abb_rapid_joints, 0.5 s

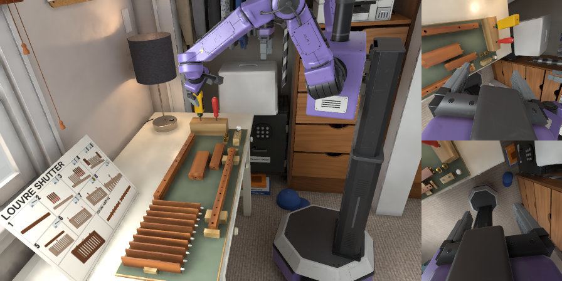R joints 170 40 35 121 -12 -94 75, 377 -192 375, 0 0 -100, 0 -100 0, 94. L joints 161 13 -15 103 60 -74 -28, 511 262 340, 20 -64 -74, -23 -77 60, 94. Torso joints 765. Base. Camera 5 1208 746, 40 -77 -50, -91 -41 -9
T_ROB_R: MoveAbsJ [169.7,40.3,35.1,121.4,-11.6,-93.5,74.6], vmax, fine, tool0;
T_ROB_R: g_MoveTo 94.0;
T_ROB_L: MoveAbsJ [161.2,13.5,-15.2,103.1,60.4,-74.3,-28.2], vmax, fine, tool0;
T_ROB_L: g_MoveTo 94.0;
Set_torso [765.0];
Set_base [0.0,0.0,0.0];

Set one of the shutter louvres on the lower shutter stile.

T_ROB_L: MoveAbsJ [158.6,15.3,-37.1,115.7,88.7,-53.2,-80.9], vmax, fine, tool0;
